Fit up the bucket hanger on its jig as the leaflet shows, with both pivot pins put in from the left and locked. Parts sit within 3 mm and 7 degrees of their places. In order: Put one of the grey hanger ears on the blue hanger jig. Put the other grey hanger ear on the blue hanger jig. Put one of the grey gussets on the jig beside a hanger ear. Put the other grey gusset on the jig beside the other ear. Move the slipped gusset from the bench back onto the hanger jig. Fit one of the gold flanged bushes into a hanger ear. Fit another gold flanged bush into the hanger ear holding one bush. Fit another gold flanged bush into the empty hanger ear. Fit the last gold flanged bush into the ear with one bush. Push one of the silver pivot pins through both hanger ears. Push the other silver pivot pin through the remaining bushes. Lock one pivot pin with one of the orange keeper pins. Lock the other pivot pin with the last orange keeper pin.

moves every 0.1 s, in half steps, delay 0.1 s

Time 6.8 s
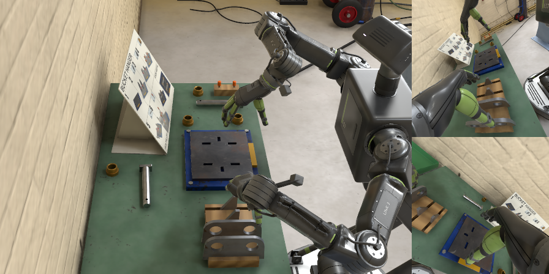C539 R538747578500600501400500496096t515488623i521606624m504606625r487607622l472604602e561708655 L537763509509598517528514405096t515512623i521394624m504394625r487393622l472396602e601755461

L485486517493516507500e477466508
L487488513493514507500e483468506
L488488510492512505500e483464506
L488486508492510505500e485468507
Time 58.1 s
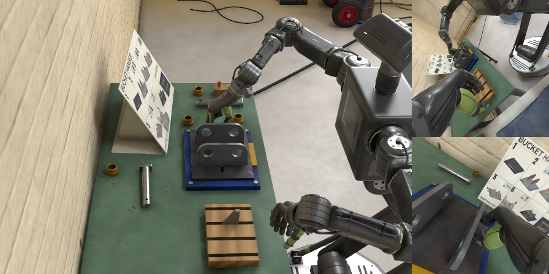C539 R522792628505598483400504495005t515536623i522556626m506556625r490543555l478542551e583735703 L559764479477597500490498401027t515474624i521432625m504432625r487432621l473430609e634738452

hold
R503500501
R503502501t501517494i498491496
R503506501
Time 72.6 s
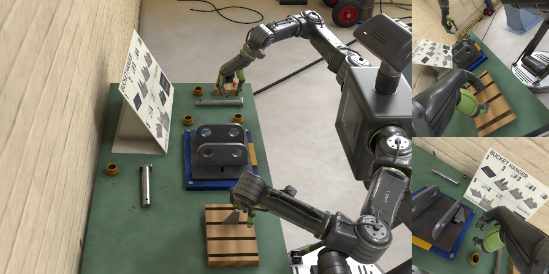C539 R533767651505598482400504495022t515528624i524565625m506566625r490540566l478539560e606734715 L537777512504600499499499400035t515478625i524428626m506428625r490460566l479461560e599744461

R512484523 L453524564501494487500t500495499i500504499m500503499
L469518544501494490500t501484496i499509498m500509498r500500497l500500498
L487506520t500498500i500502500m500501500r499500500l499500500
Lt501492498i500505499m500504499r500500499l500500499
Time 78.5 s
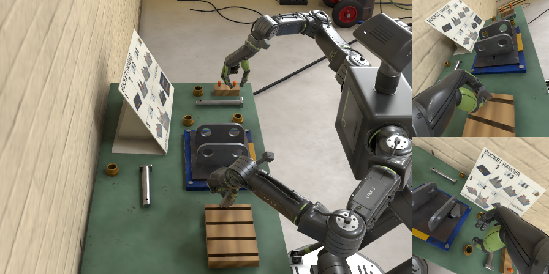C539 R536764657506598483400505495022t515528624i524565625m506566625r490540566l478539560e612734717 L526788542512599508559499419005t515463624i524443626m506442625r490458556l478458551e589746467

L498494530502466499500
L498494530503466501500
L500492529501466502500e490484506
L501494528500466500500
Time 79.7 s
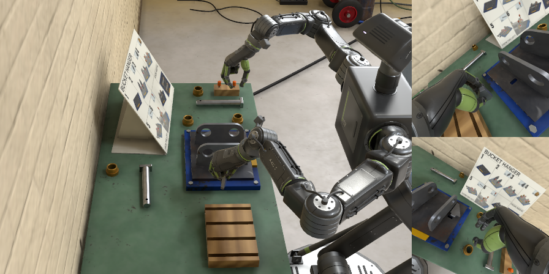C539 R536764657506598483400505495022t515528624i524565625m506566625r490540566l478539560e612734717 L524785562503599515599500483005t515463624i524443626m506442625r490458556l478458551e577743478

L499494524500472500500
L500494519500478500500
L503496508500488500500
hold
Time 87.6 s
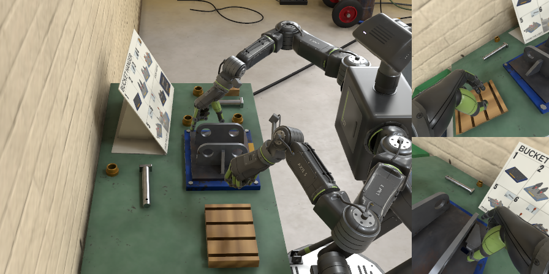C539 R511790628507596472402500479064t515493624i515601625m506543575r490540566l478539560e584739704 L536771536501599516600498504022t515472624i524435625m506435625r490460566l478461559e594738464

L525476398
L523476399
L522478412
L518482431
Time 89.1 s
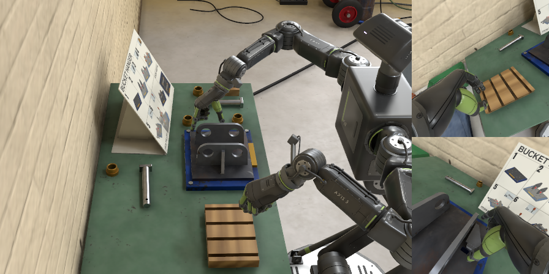C539 R511789628506596472402500479064t515493624i515601625m506543575r490540566l478539560e584739704 L543764506501599517600498503022t515472624i524435625m506435625r490460566l478461559e625738452

R501498502
hold
hold
R502506499
R501514494
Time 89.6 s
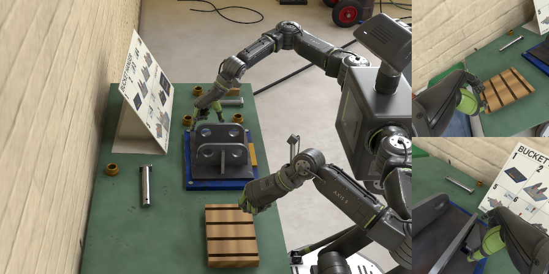C539 R511789629506596472402500479064t515493624i515601625m506543575r490540566l478539560e584739704 L542764507501599517600498503022t515472624i524435625m506435625r490460566l478461559e624738452

R500522493498498501500e492504495
R500526493e494506494
R500524496e495508496
R501520497e495506496
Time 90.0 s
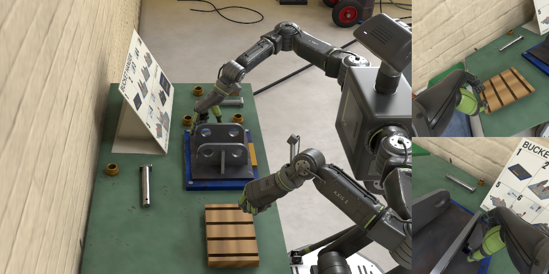C539 R511794627506596471402500478064t515493624i515601625m506543575r490540566l478539560e583740703 L542764507501599517600498503022t515472624i524435625m506435625r490460566l478461559e624738452

R503516501
R503510501
R501504502
hold
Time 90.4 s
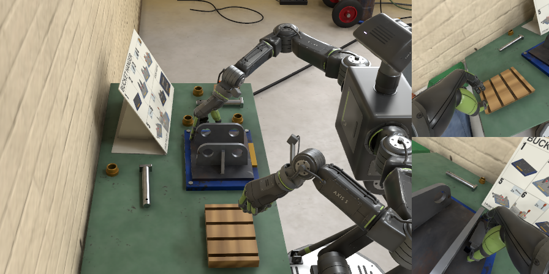C539 R511798627506596471402500478064t515493624i515601625m506543575r490540566l478539560e582741703 L542764507501599517600498503022t515472624i524435625m506435625r490460566l478461559e624738452

hold
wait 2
R503500501
hold
R503500501
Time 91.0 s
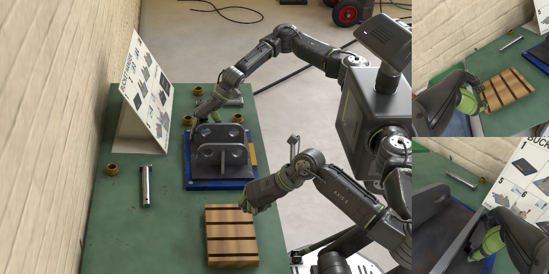C539 R511799627506596471402500478064t515493624i515601625m506543575r490540566l478539560e582742703 L542764507501599517600498503022t515472624i524435625m506435625r490460566l478461559e624738452

hold
R501500502
R501500502
R503500501
R502500499
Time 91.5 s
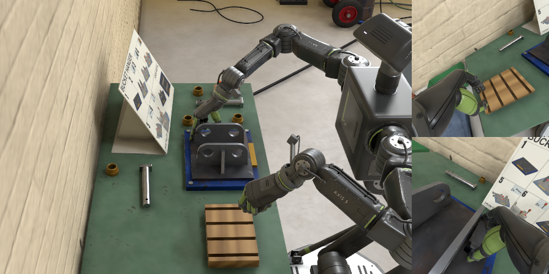C539 R511799627506596471402500478064t515493624i515601625m506543575r490540566l478539560e582742703 L542764507501599517600498503022t515472624i524435625m506435625r490460566l478461559e624738452

hold
R501500502
R503502501
hold
Rt500501500
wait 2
Rt500507500i500496500
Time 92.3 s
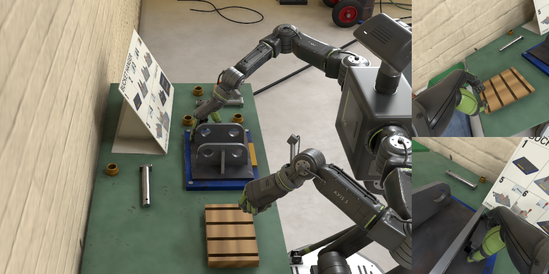C539 R511799627506596471402500478065t515492624i515601625m506543575r490540566l478539560e582742702 L542764507501599517600498503022t515472624i524435625m506435625r490460566l478461559e624738452

R501500502
Ri500495500
Rt500508501i500495500
R503500501t499508501i499495500
Ri499495500
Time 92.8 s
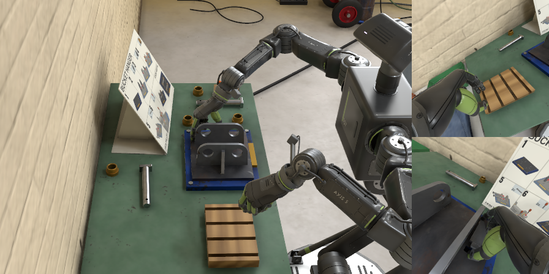C539 R511799627506596471402500478057t516497624i515595625m506543575r490540566l478539560e582742702 L542764507501599517600498503022t515472624i524435625m506435625r490460566l478461559e624738452

Ri500495500
R501500502t499505500i501500500
Ri500501500
Ri500495500m500500499
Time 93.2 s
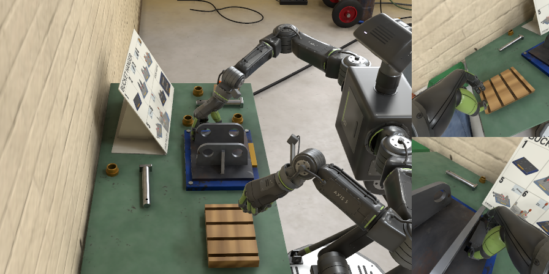C539 R511799627507596471402500478052t516501624i515592625m506543575r490540566l478539560e582742702 L542764507501599517600498503022t515472624i524435625m506435625r490460566l478461559e624738452

Rt499510501i500488501m500500497r500500498l501501498
Rt500515501i501483501r500500497
Ri501484500m500500497l501500497
Rt501516500m500500497r500500497l501500497 L504496502
Rm501500497r500500497
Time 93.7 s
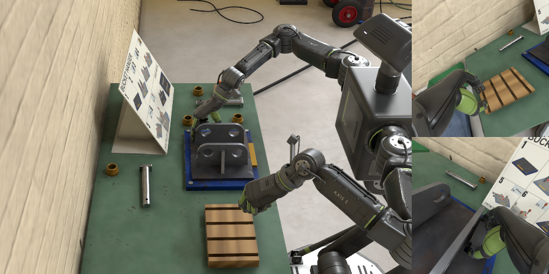C539 R510799627506596471402500478049t515502625i515590626m506543572r490540563l479540558e582742702 L542764507501599517600498503022t515472624i524435625m506435625r490460566l478461559e624738452

Rm501500497r500500497l500500498
Rt500515500m500500497r500500497l500500498
R503498501
R501494502m500500497r500501497l500501498
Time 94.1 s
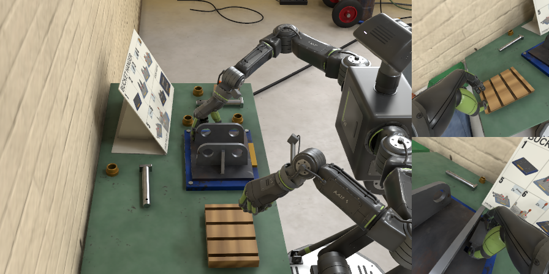C539 R511799627506596471402500478049t516503625i515590625m507543568r490540560l479540554e582742702 L543764507501599517600498503022t515472624i524435625m506435625r490460566l478461559e624738452

R500488504
R501482509
R501476513m500501498r500501499l500501498 L503498501
R502472518t501514499i501485499
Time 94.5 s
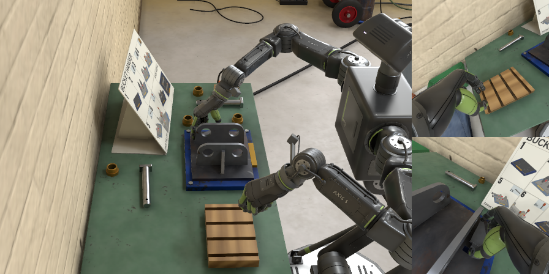C539 R510797628506596471402500478045t516505625i515587625m507543565r490541557l479541552e583741703 L543764507501599517600498503022t515472624i524435625m506435625r490460566l478461559e624738452

R500476519t500514498i501485498
R501478516t500513498i500487498m500501499r499501499
R500486512t499499501i499499501m500499511r500498509l501498509
R500492504t499499501i499501501
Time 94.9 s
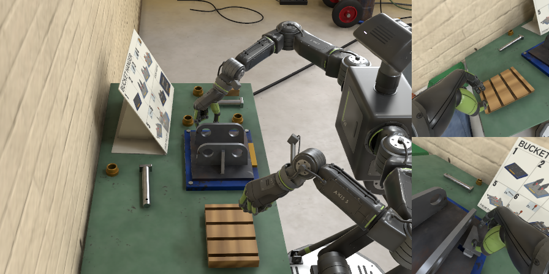C539 R510792631506596471402500478016t516524623i516567624m507545563r490542557l478541551e585740705 L543764507501599517600498503022t515472624i524435625m506435625r490460566l478461559e624738452

Rt499500501i499500501r500499508
Rt500504500
Rt500505500i500497500
Rt500505500i500496500
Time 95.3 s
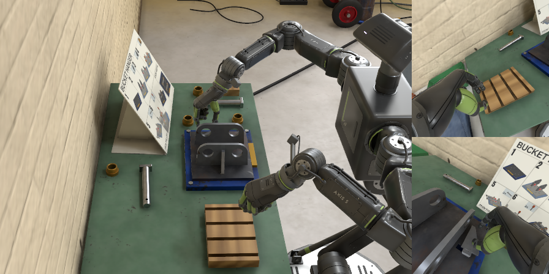C539 R510792632506596471402500478015t515525624i515567625m507543574r490540566l479539560e585739705 L543764507501599517600498503022t515472624i524435625m506435625r490460566l478461559e624738452

Rt500505500
Rt500504500i500496500
Rt500504500i501496500
Rt500504500i501496500
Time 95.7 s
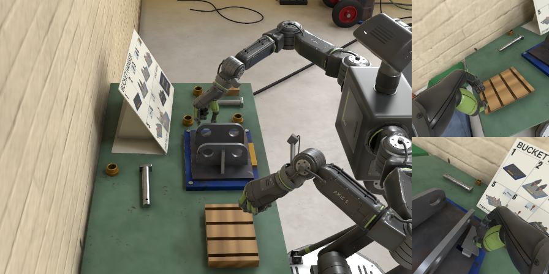C539 R510792632506596471402500478008t515530624i515563625m507543574r490540566l479539560e585739705 L543764507501599517600498503022t515472624i524435625m506435625r490460566l478461559e624738452

Rt499504500i500496500
Rt500504500i500496500
Rt500504500i500496500
Rt500505500i500496500
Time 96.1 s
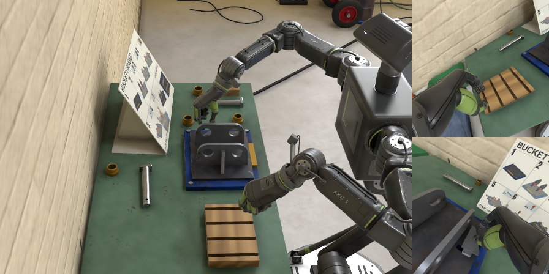C539 R510792632506596471402500478001t515535624i516558625m507543574r490540566l479539560e585739705 L543764507501599517600498503022t515472624i524435625m506435625r490460566l478461559e624738452

Rt500505500i501496500
Rt500498500i500500501
R504500500499498498500t500482500i499518500
R508504497496494498500t500470500i499528500
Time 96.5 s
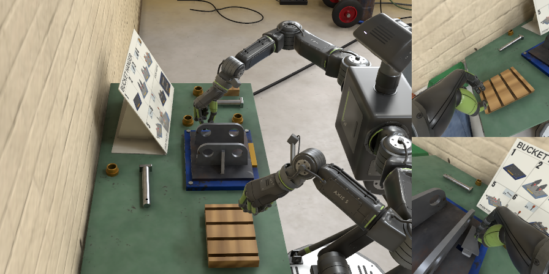C539 R510792632506596471402500478000t515539625i516554626m507543574r490540566l479539560e585739705 L543764507501599517600498503022t515472624i524435625m506435625r490460566l478461559e624738452

R513508494494490499500t500463500i499538499
R515510493493490497500t500471500i500529500
R515508493493490497500t500481499i500519499
R510504494496492498500i500507499
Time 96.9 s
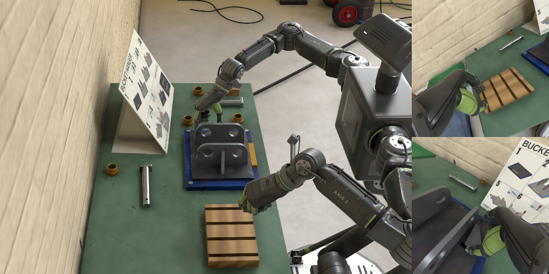C539 R513794630510594468404501472052t515501625i515593626m507543574r490540566l479539560e586741705 L543764507501599517600498503022t515472624i524435625m506435625r490460566l478461559e624738452

R507502496497496499500
hold
hold
hold
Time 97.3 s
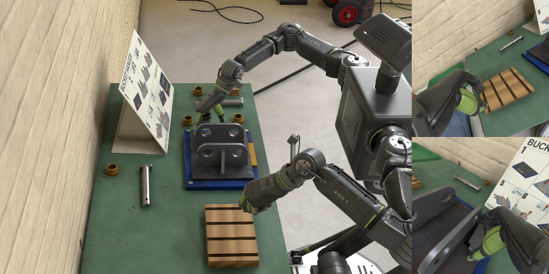C539 R514794629512593466405501469064t515493624i515600625m507543574r490540566l479539560e586742705 L543764507501599517600498503022t515472624i524435625m506435625r490460566l478461559e624738452

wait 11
R503502501
R503508501
R503514501
R501514502
R501512502
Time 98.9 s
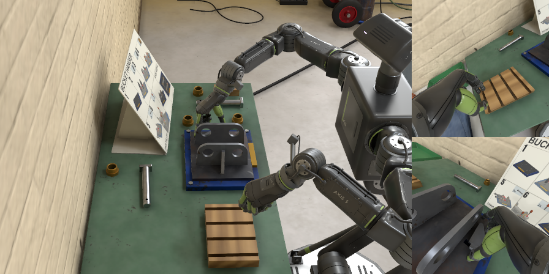C539 R514796629512593466405501469064t515493624i515600625m507543574r490540566l479539560e586742705 L543764507501599517600498503022t515472624i524435625m506435625r490460566l478461559e624738452

R503510501
hold
hold
R501498502500498500500
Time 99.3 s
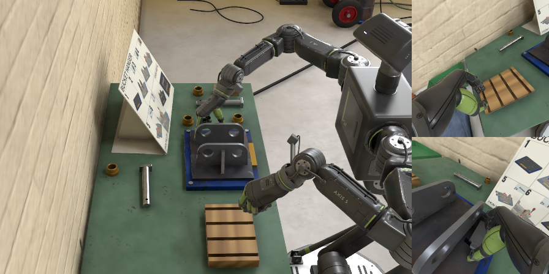C539 R514799629512593466405501469064t515493624i515600625m507543574r490540566l479539560e586743705 L543764507501599517600498503022t515472624i524435625m506435625r490460566l478461559e624738452

hold
hold
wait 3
R503500501
hold
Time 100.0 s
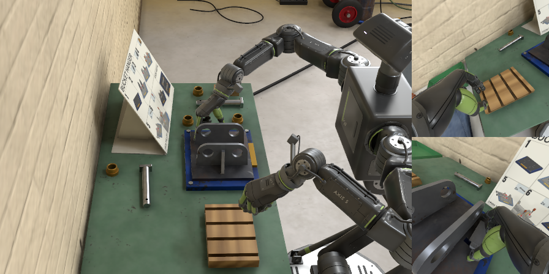C539 R514799629512593466405501468064t515493624i515600625m507543574r490540566l479539560e586743705 L543764507501599517600498503022t515472624i524435625m506435625r490460566l478461559e624738452

R503500501
R500500500
hold
R503500501
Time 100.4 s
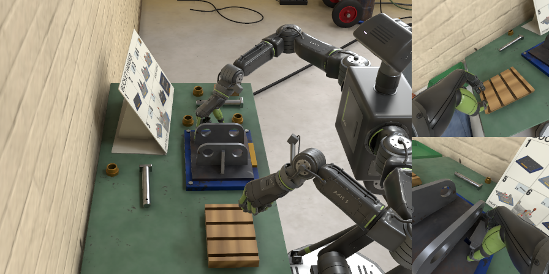C539 R514799629512593466405501468064t515493624i515600625m507543574r490540566l479539560e586743705 L543764507501599517600498503022t515472624i524435625m506435625r490460566l478461559e624738452

R503502501
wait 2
Rt500506500i500495500
hold
Ri500494500
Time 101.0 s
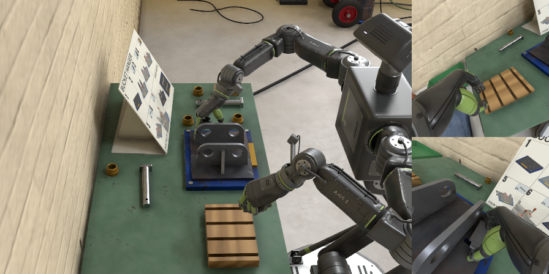C539 R514799629512593466405501468062t516495624i515599625m507543574r490540566l479539560e586743705 L543764507501599517600498503022t515472624i524435625m506435625r490460566l478461559e624738452

Rt500506500i500494500
R503500501t499507500i499493500
Rt499507500i500493500
Rt499503500i500493500
Ri500497501
Rt500507501i500494501l500500499
R504500502t500512501i500490501m500500497r500500497l500500497
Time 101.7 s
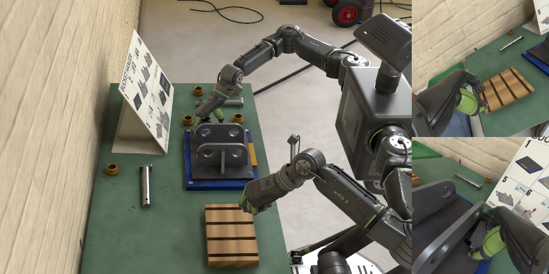C539 R514799629512593466405501468051t515501624i515592625m507543574r490540566l479539560e586743705 L543764507501599517600498503022t515472624i524435625m506435625r490460566l478461559e624738452

Rt500515500i500486500
Rt500514500m500500497r500500497l501500497
Rm500500497r500500497l501501498
Rm500500497l501501498
Rm500500497r500500497l500500498
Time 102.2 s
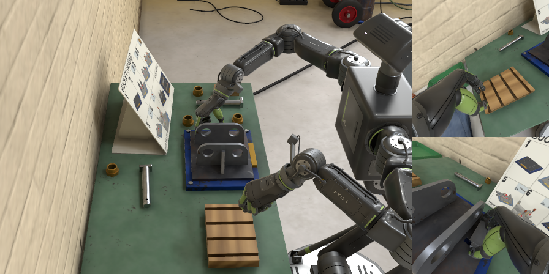C539 R514799629512593466405501468049t516503624i515591625m507544570r490540562l479540556e586743705 L543764507501599517600498503022t515472624i524435625m506435625r490460566l478461559e624738452

hold
R499500503502496499500m500500497r500501497l500500498
R497500507500492500500
R497502509500488500500m500500497r500501498l500501498
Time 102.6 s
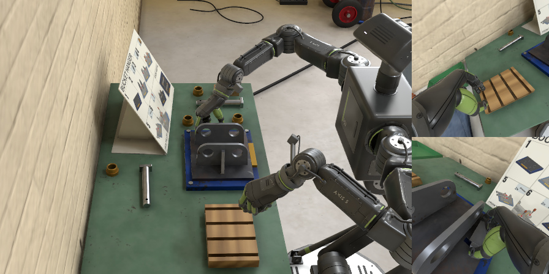C539 R514799629513593467406501467049t516503624i515591625m507544567r490540559l479540554e585743705 L543764507501599517600498503022t515472624i524435625m506435625r490460566l478461559e624738452

R493502512502484499500
R495502510502482499500t499513500m500501498r500501498l500501498
R494502509500482500500
R494502509500482500500
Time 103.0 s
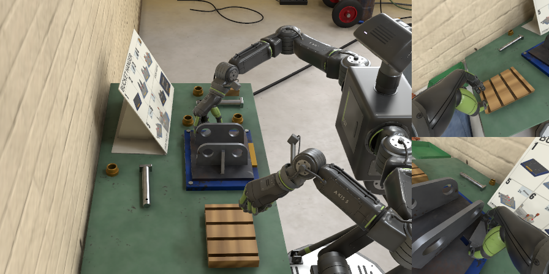C539 R513799631516594469410501456049t516503624i515591625m507544564r490541557l478541552e585744704 L543764507501599517600498503022t515472624i524435625m506435625r490460566l478461559e624738452

R495502508499482498500m500501499r499501499
R497502507502484499500
R496502505502484499500
R496502505500482500500
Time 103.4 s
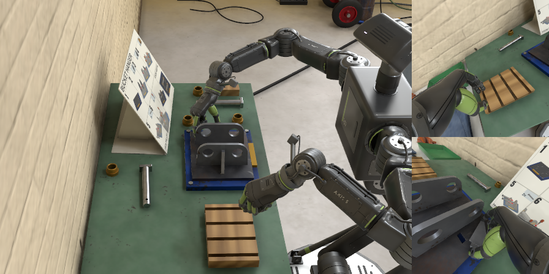C539 R511799632520593471417501445050t516503624i515591625m507545563r490542556l478541551e583746703 L543764507501599517600498503022t515472624i524435625m506435625r490460566l478461559e624738452

R498502504500482500500
R498502504502482499500
R498502504502482499500
R499502503500484500500
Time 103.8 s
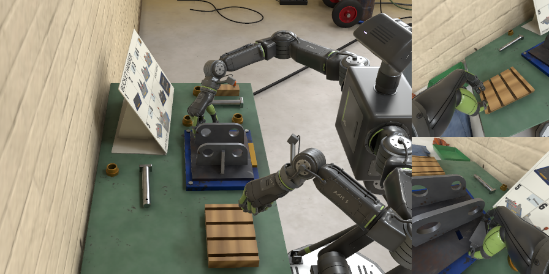C539 R510799633524593474424501434050t516503624i515591625m507545563r490542556l478541551e580747700 L543764507501599517600498503022t515472624i524435625m506435625r490460566l478461559e624738452

R501502502499488498500
hold
hold
R503502501t499510501i501490501
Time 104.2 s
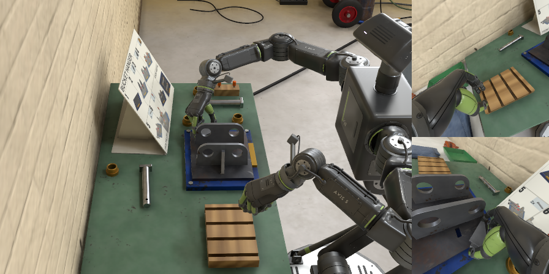C539 R510799634527593475430501428050t516503624i514591625m507545563r490542556l478541551e578748699 L543764507501599517600498503022t515472624i524435625m506435625r490460566l478461559e624738452

Rt500503500i501497500
Rt500499500i500501500
Rt500497500i500503500
Rt500495500i499505500
Rt500495500i500506500m500499505r500500503l500500503
Rt500498500i500505500m500498507r500499503l500499503
Rm500498507r500498507l501498506
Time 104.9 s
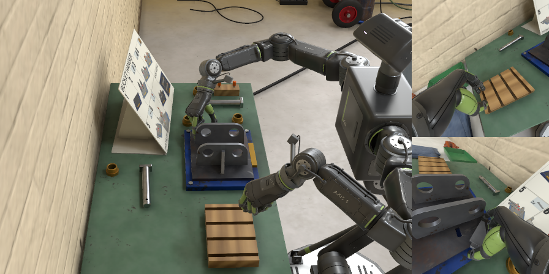C539 R510799634527593475430501428058t515497624i515596625m507545564r490542556l478541551e578749699 L543764507501599517600498503022t515472624i524435625m506435625r490460566l478461559e624738452

Rm500500506r500499504l500499503
Rm500500505
Ri500499500r500500502l500500502
hold
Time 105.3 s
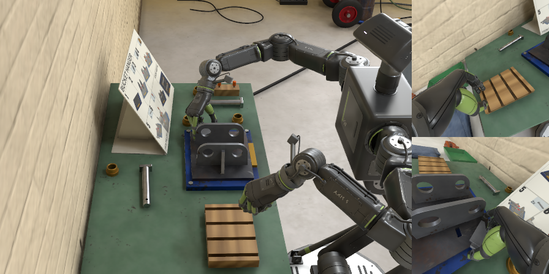C539 R510799634527593475430501428059t515497624i515598625m507544573r490541562l478540556e578749699 L543764507501599517600498503022t515472624i524435625m506435625r490460566l478461559e624738452

Rr500500502
R503498501i500498501r500500502l501500501
R501490502l501500501e497488499
R502482503
R500474504504510502500r500500501l500499501
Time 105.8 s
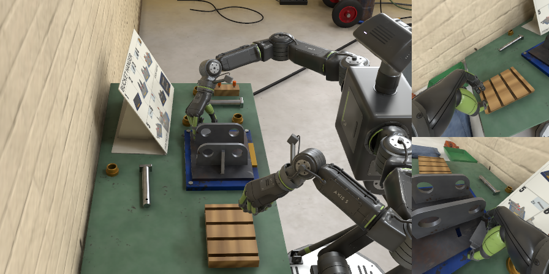C539 R510799634527593476430501428058t515497624i515597626m507543574r490541565l479540559e578748699 L543764507501599517600498503022t515472624i524435625m506435625r490460566l478461559e624738452

R502474503506520501500
R501480502507528500500
R501488502510532501500
R501490502510532501500
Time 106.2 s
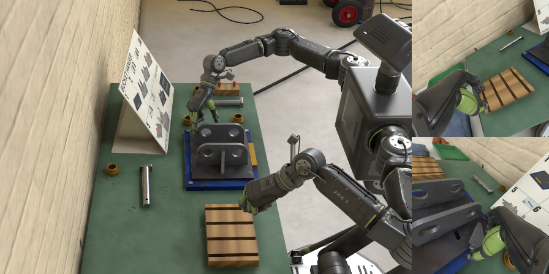C539 R510794634523594476421504438058t515497624i515596626m507543574r490541566l478539560e581744701 L543764507501599517600498503022t515472624i524435625m506435625r490460566l478461559e624738452

R501490502510532501500
R503492501510534501500
R503492501510534501500
R502492499508534502500
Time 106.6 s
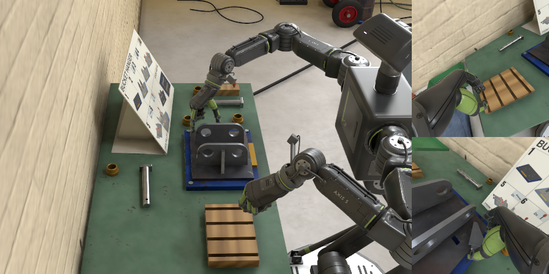C539 R509793635517596478408507460058t515497624i515596626m507543574r490541566l478539560e582740703 L543764507501599517600498503022t515472624i524435625m506435625r490460566l478461559e624738452

R502492499508534502500
R502494499509534499500e489484490
R502494499509534499500
R502494499510532501500
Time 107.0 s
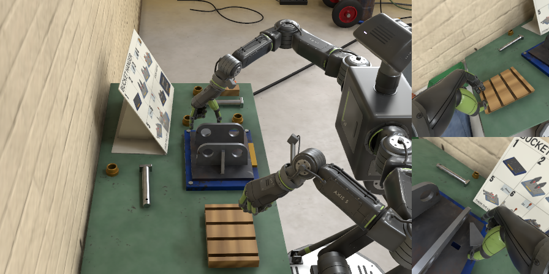C539 R509792635511598481401508486058t515497624i515596626m507543574r490541566l478539560e582737702 L543764507501599517600498503022t515472624i524435625m506435625r490460566l478461559e624738452

R503496501510532501500
R503496501510534501500
R500494500510534501500
R500494500508534502500e478484476
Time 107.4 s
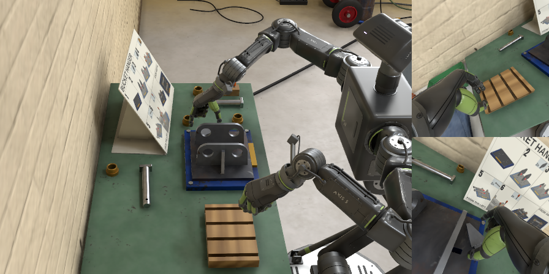C539 R509791635506599486401508512058t515497624i515596626m507543574r490541566l478539560e578735699 L543764507501599517600498503022t515472624i524435625m506435625r490460566l478461559e624738452

R500494500508534502500
R502494499510534501500
R502494499510534501500
R500496500510532501500
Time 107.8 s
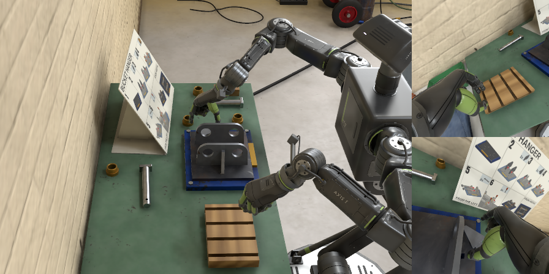C539 R509790635502600492407505537058t515497624i515596626m507543574r490541566l478539560e573732693 L543764507501599517600498503022t515472624i524435625m506435625r490460566l478461559e624739452

R500496500509532499500
R503496501507528500500
R503496501507522500500
hold
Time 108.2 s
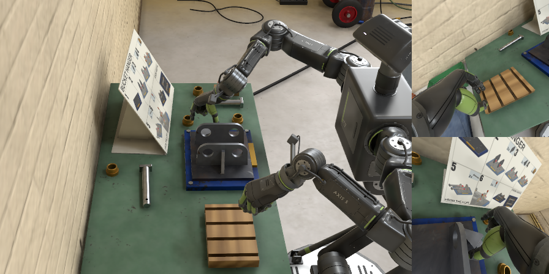C539 R508789635500600498419501558058t515497624i515596626m507543574r490541566l478539560e568731687 L543764506501599517600498503022t515472624i524435625m506435625r490460566l478461559e624738452

hold
hold
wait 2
Rt500513500i500490499
hold
